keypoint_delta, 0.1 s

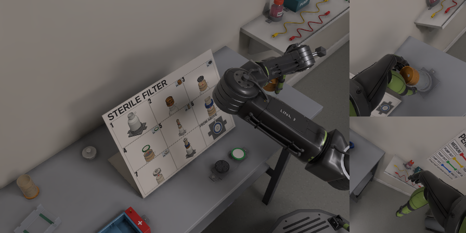R 652 680 1057, 0 100 0, -60 0 80, 96, tips 15 -12 123, 21 106 124, 4 106 125, -13 107 122, -28 104 102. L 326 862 881, 0 100 0, 44 0 -90, 68, tips 15 -5 125, 21 -88 126, 4 -88 125, -12 -88 122, -28 -90 109. Base. Camera 1792, 0 76 65, 100 0 0

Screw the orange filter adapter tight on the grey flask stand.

R501500500499501501499501501 L500500500532500526469500475t500500500i500500500m500500500r500500500l500499499 B500500500
